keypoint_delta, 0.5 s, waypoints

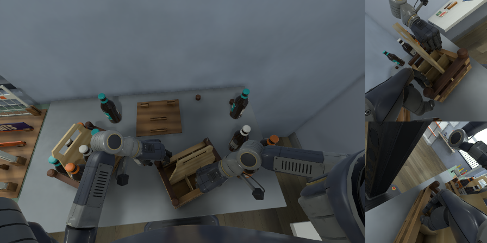R 85 687 123, -6 99 9, -89 -1 -45, 0, tips 15 36 124, 16 57 126, 6 44 74, -9 40 67, -21 39 59. L -95 665 202, -1 100 -1, -98 -1 -20, 38, tips 15 -20 124, 24 -73 125, 6 -73 125, -10 -41 64, -21 -39 59. Base. Head -6 60. Camera 774, 0 87 50, 100 0 0

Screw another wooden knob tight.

R502509501507500503499501500t501497501i499505501m500500499r500500499l500500500 L500501500532499464469499535t500501500i500501500m500501500r500500501l500500500 B500500500 E500500
